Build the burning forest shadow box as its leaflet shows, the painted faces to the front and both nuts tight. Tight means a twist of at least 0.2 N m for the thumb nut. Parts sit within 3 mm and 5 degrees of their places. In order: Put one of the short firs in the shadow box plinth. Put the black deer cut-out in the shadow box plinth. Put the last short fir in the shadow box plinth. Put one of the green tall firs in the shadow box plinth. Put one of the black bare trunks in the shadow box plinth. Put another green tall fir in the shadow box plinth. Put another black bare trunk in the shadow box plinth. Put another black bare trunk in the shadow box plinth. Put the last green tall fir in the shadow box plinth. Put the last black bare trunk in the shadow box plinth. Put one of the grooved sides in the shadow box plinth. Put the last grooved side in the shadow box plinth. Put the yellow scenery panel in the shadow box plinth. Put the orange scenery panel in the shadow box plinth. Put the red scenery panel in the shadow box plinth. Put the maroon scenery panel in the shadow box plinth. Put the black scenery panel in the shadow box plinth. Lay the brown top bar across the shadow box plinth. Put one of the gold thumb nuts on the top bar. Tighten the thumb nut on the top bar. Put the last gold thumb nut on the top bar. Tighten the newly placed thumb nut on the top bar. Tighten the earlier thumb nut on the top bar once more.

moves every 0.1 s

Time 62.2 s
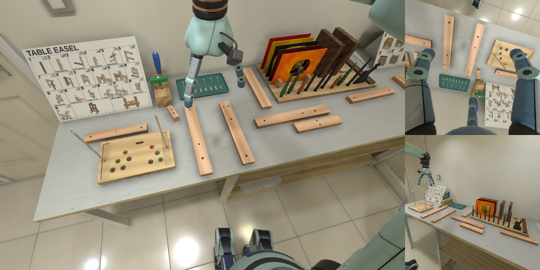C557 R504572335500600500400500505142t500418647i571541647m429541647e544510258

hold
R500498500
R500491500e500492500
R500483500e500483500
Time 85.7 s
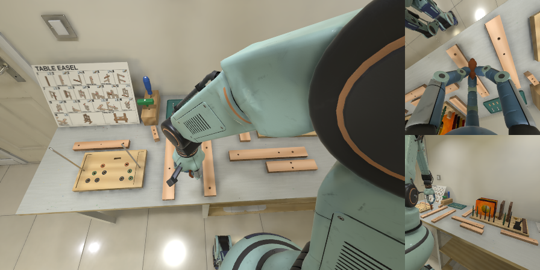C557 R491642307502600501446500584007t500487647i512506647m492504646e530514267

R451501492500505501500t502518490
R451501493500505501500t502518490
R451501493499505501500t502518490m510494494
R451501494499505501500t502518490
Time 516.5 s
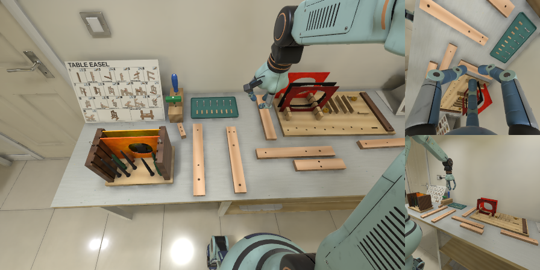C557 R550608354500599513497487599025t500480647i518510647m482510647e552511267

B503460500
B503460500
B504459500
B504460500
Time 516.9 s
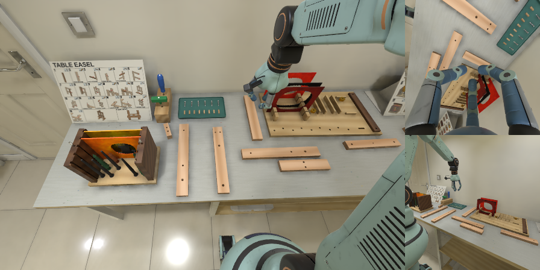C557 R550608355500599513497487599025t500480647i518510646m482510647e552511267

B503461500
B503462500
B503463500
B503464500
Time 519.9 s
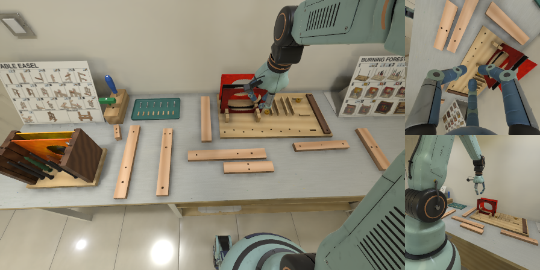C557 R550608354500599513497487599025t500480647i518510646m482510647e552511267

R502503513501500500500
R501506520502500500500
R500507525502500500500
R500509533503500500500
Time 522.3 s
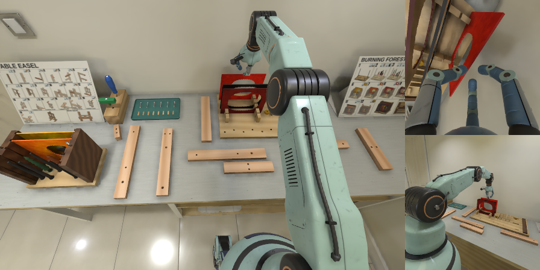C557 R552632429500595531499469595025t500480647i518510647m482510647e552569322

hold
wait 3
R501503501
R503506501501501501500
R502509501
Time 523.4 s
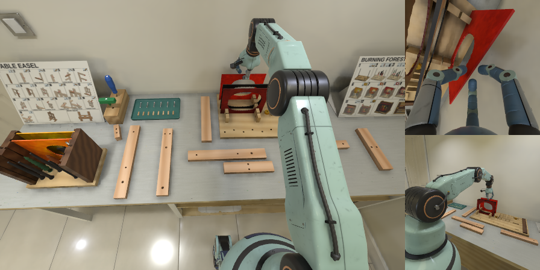C557 R553638429499595532500468595025t500480647i518510647m482510647e553570322

R500507499
R500505500
R500503500
R500502500
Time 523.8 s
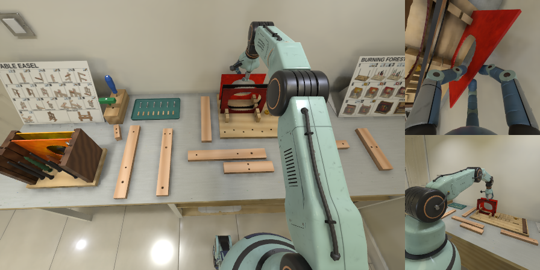C557 R553640429499595532500468595025t500480647i518510646m482510647e553570322

R500501500
Rt500505500i496497500m504497500
hold
Rt500505500i496497500m504497500
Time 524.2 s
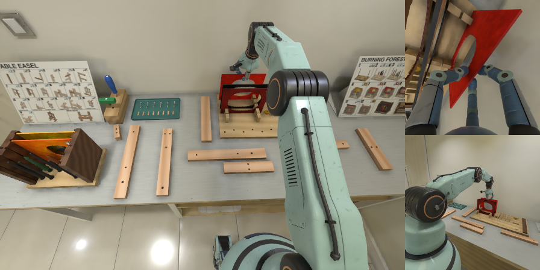C557 R553640429499595532500468595019t500483647i515509647m485509647e553571322

Rt500505500i496498500m505497500
Rt500505500i496498500m505498500
Rt500505500i495498500m505497500
Rt500500499i495497500m505497500
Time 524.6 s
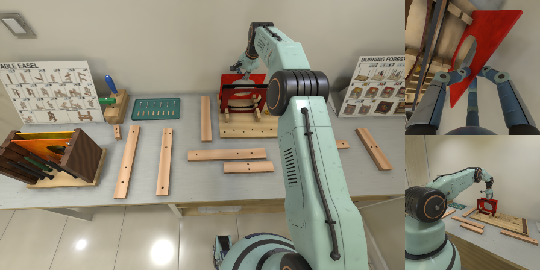C557 R553640429499595532500468595008t500488647i511507647m490507647e553571322

Rt500499500i495497500m505496500
Ri495496499m506496499
Rt500501500i498498499m503498499
Rt500508496i491494494m509494493
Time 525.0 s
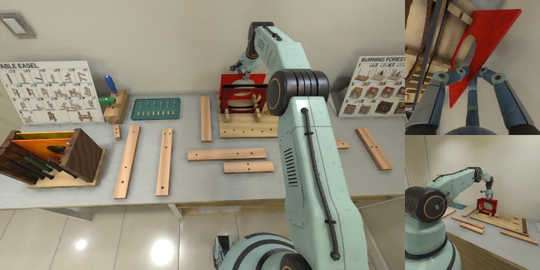C557 R553640429499595532500468595003t500486647i507504647m494504647e553571322

Rt500515492i484490488m517490487
Rt500518490i479488484m521487483
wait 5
R500498500
R500495501
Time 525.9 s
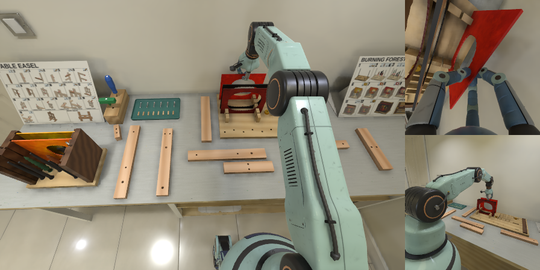C557 R553640429499595532500468595001t500488646i506504646m495504646e553571322

R500492501
R500490500
R500487499
R499485499
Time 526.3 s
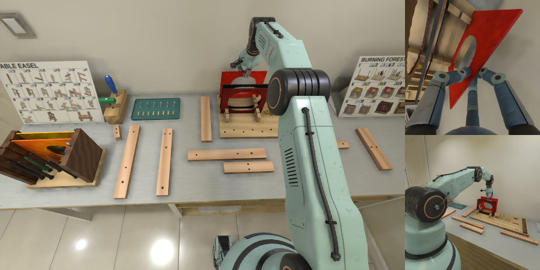C557 R553636429499595532500468595000t500488646i506504646m495504646e553569322

R499483500
R500481499
R501478496
R502478492m520488485
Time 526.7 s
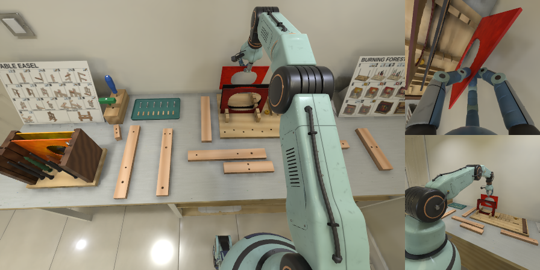C557 R553629428499595532500468595000t500488646i506503645m495503646e553566321

R501479487i481489486
R501480484
R500478483
R499475484
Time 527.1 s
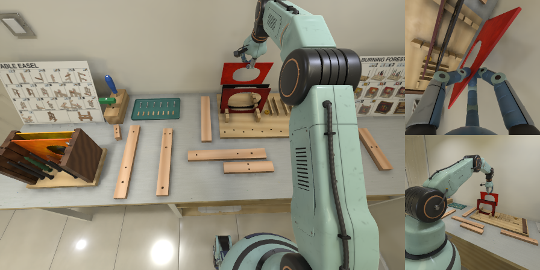C557 R553619422499595532500468595000t500488646i506503645m495503645e553553315

R498472487
R497470489
R496468489
R495467489
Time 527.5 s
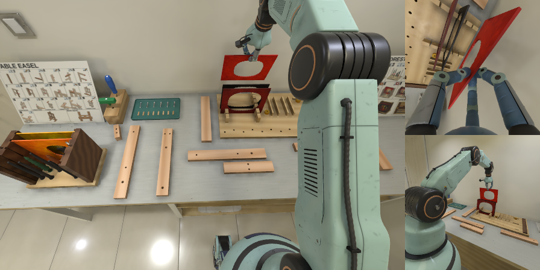C557 R552606417499595532500468595000t500488646i506503645m495503645e552544309

R495467488500500500500
R495468487
R493473483499500500500
R491480479498500500500
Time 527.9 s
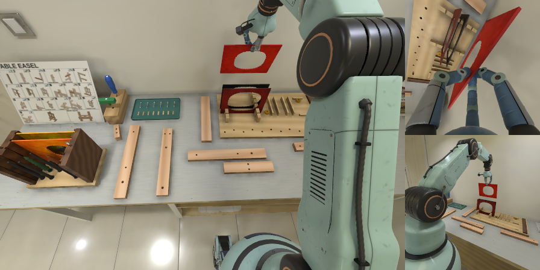C557 R549593411499595532500468595000t500488646i506503645m495503645e551536303

R491484475497500500500
R491485473496500500500
R490487471496500500500
R490489471496500500500
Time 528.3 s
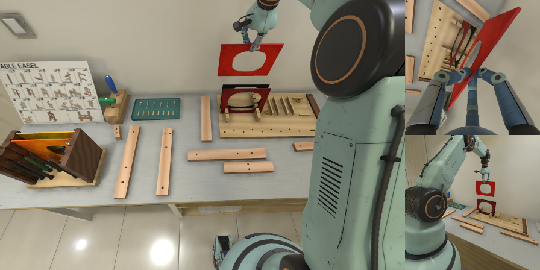C557 R545586399499596528500472596000t500488646i506503645m495503645e550528295

R490490472496500500500
R490490473496500500500
R489491472496500500500
R488493471496500500500
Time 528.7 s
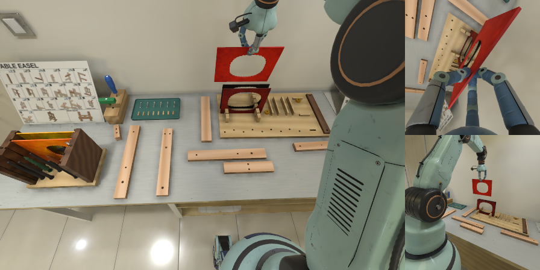C557 R540582387500597523500477597000t500488646i506503645m495503645e549521286

R485496471496499500500
R483499472496499500500
R483501472496500500500
R483502472496500500500
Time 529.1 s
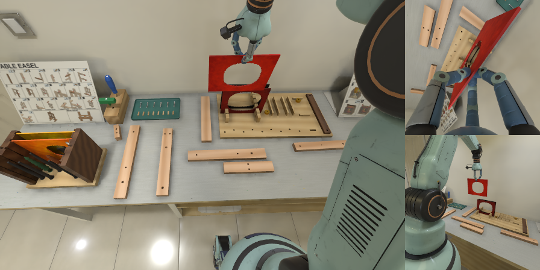C557 R533582374500598518499482598000t500488646i506503645m495503645e547515277

R482501472495499500500
R480501473495499500500
R481501473496500500500
R483501472496500500500
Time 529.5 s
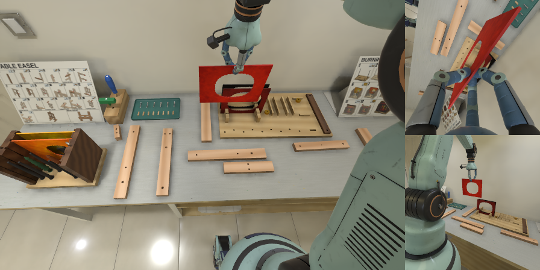C557 R525582362500599512498488599000t500488646i506503645m495503645e546512270

R483499471495499500500
R482498471495499500500
R482499474496500500500
R483501476496500500500
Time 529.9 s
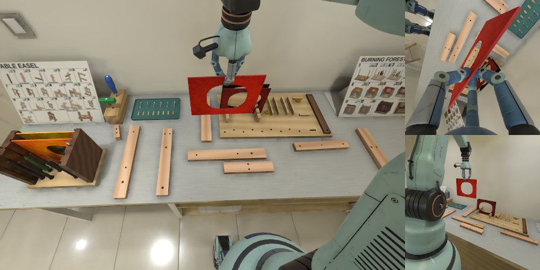C557 R518582351500600507498493600000t500488646i506503645m495503645e545510264

R485500477496500500500
R486500478497500501500
R488500481497499501500
R489500483497499500500
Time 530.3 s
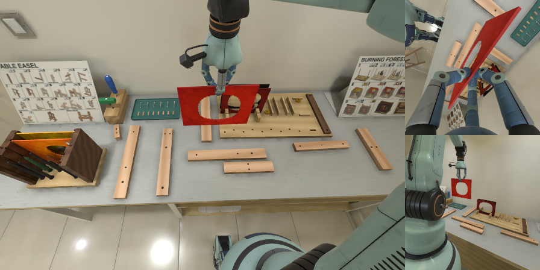C557 R511582340500600502497498600000t500488646i506503645m495503645e545508260

R490501485
R492501487498500500500
R494500489
R494500491498500500500
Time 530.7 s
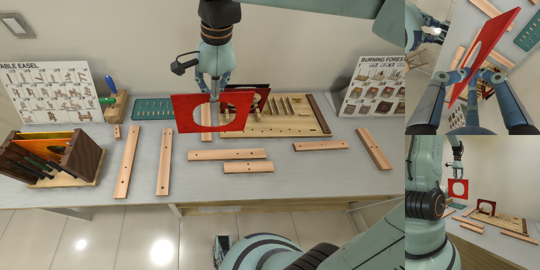C557 R507583334500600499497501600000t500488646i506503645m495503645e545508257

R495500494
R496501496
hold
R500499499
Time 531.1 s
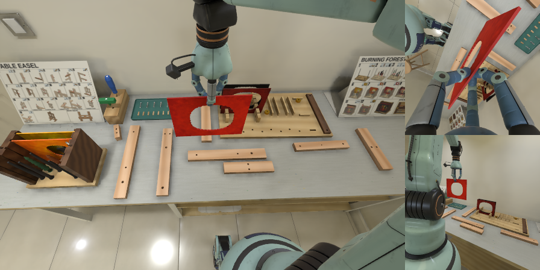C557 R506583332500600498497502600000t500488646i506503645m495503645e545508257

hold
R500500500
hold
hold
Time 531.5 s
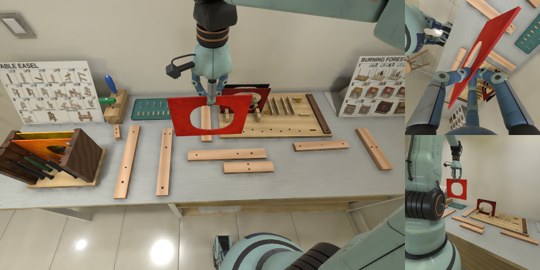C557 R506583332500600498497502600000t500488646i506503645m495503645e545508257

hold
hold
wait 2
B500501500
B500503500
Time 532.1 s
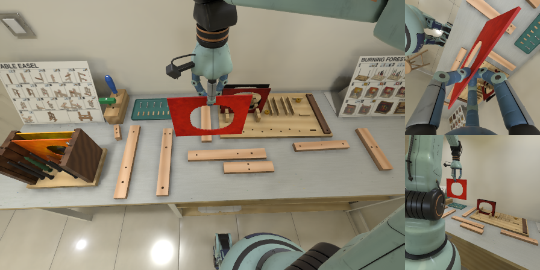C557 R506583332500600498497502600000t500488646i506503645m495503645e545508257

B499505500
B499508500
B499510500
B499513500
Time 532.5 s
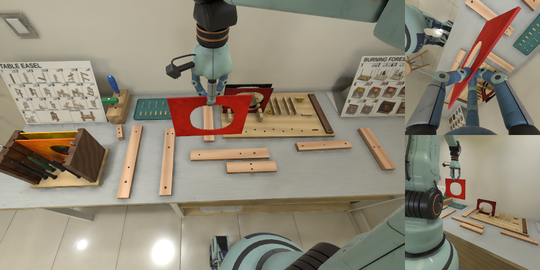C557 R506583332500600498497502600000t500488646i506503645m495503645e546508257

B499515500
B498517500
B498519500
B498521500
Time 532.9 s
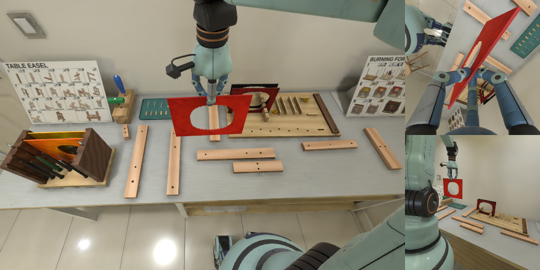C557 R505583332500600498497502600000t500488646i506503645m495503645e545508257

B498522500
B498524500
B497527500
B497529500
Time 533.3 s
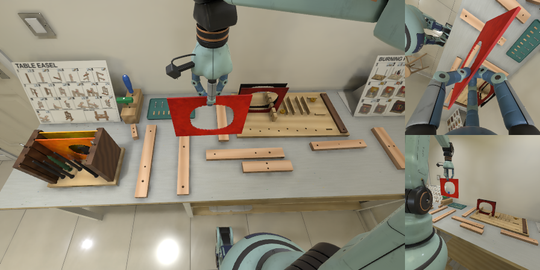C557 R506583332500600498497502600000t500488646i506503645m495503645e547508257

B497530500
B497531500
B497533500
B497534500
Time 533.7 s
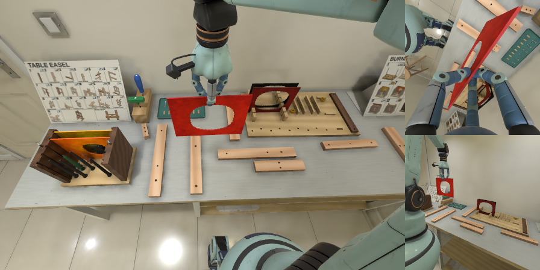C557 R506583332500600498497502600000t500488646i506503645m495503645e547508257

B496536500
B496537500
B496537500
B496538500
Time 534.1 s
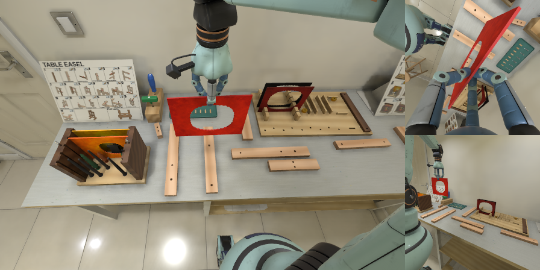C557 R506583332500600498497502600000t500488646i506503645m495503645e545508257

B496539500
B497539500
B497540500
B496541500
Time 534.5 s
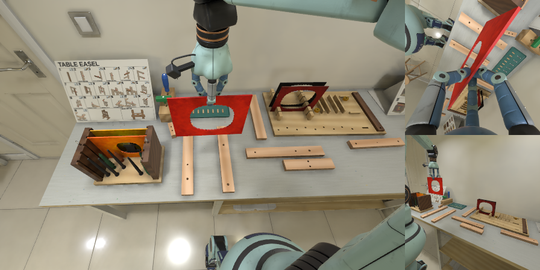C557 R506583332500600498497502600000t500488646i506503645m495503645e547508257

B496540500
B496540500
B496540500
B496540500
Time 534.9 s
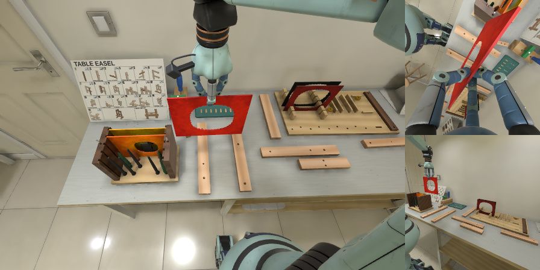C557 R506583332500600498497502600000t500488646i506503645m495503645e545508257

B496540500
B496539500
B496538500
B496538500
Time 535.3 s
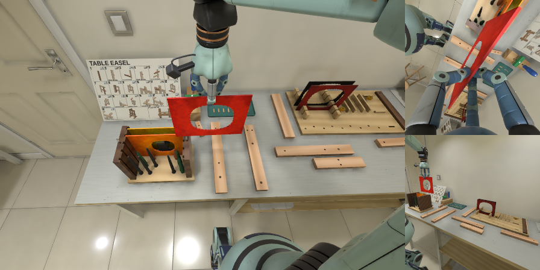C557 R506583332500600498497502600000t500488646i506503645m495503645e545508257

B496537500
B497536501
B497534501
B497532500
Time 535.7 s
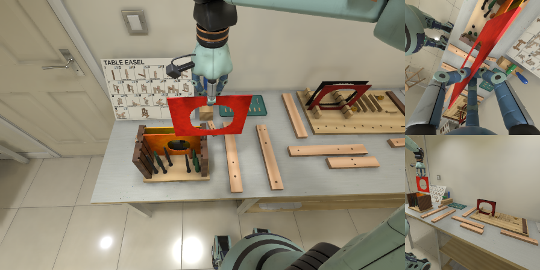C557 R506583332500600498497502600000t500488646i506503645m495503645e546508257

B497531499
B497530500
B497529500
B497526500
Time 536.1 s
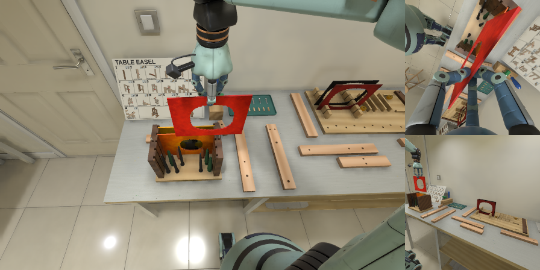C557 R506583332500600498497502600000t500488646i506503645m495503645e546508257

B498525500
B498523500
B498521500
B498518500
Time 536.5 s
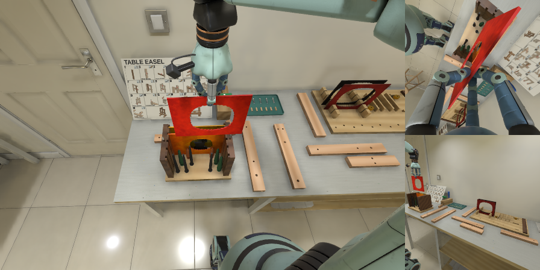C557 R506583332500600498497502600000t500488646i506503645m495503645e547508257

B498516500
B499514500
B499512500
B499510500
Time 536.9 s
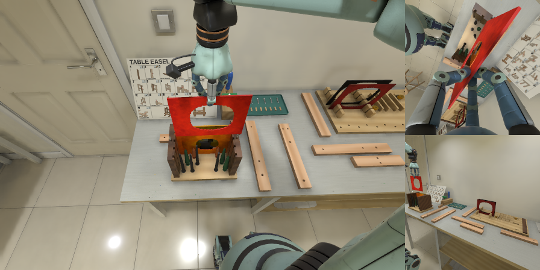C557 R506583332500600498497502600000t500488646i506503645m495503645e546508257

B499508500
B499506500
hold
hold
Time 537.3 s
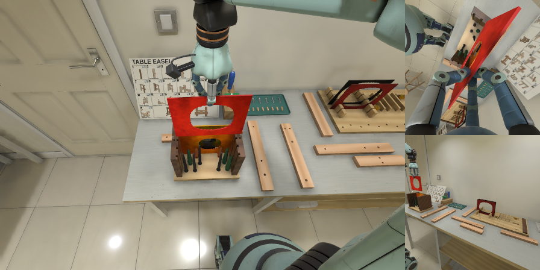C557 R506583332500600498497502600000t500488646i506503645m495503645e546508257

hold
hold
hold
hold
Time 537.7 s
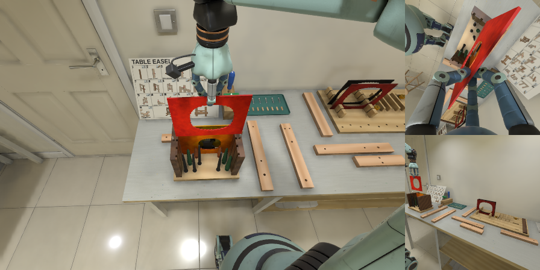C557 R506583332500600498497502600000t500488646i506503645m495503645e545508257

hold
hold
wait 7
R499502501
R499504503501500501500
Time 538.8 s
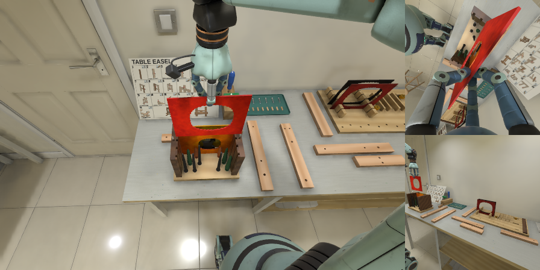C557 R505583332500600498497502600000t500488646i506503645m495503645e545508257

R498507504502500501500
R498510504503500501500
R499513503
R499515501
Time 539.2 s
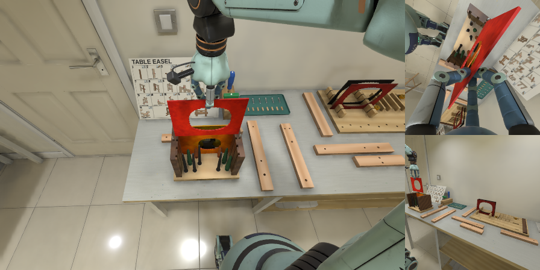C557 R505588334499600501497499600000t500488646i506503645m495503645e545508258

R500515500
R500514500
R500510500
R500506500
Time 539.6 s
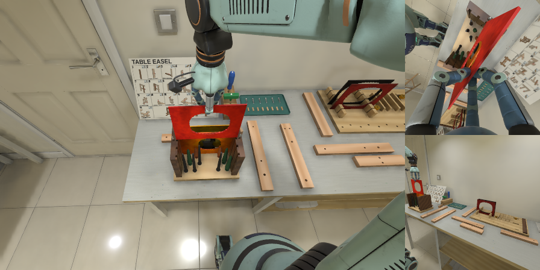C557 R505593334499600501497499600000t500488646i506503645m495503645e544508259

R500503500
hold
hold
hold
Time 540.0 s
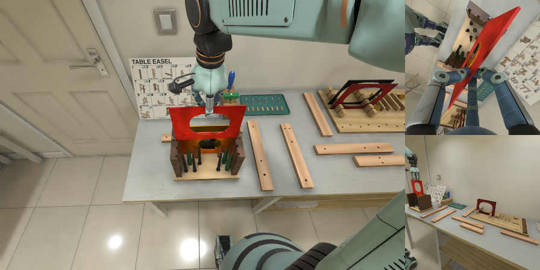C557 R505594334499600501497499600000t500488646i506503645m495503645e544508259

hold
hold
hold
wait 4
R500501500
